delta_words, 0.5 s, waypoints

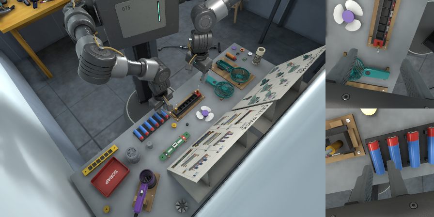R -57 867 527, 0 100 0, -73 0 -68, 24. L 112 724 616, 0 100 0, -68 0 73, 70. Base. Camera 924, -5 85 52, 100 6 0

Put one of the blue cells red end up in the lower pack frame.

R right 2 down 38 away 4 tipaway 0 L right 0 B500500500
